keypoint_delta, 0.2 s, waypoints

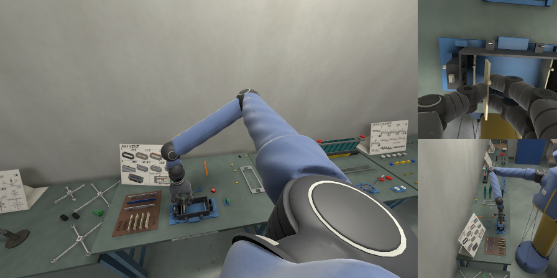R -144 769 424, 5 100 -8, 99 -4 16, 0, tips 0 -10 176, 15 9 177, -15 9 177. Base. Camera 876, 0 60 80, 100 0 0

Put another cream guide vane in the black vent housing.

R496503500511501501511499501t500528484i500480490m500479489 B500500500
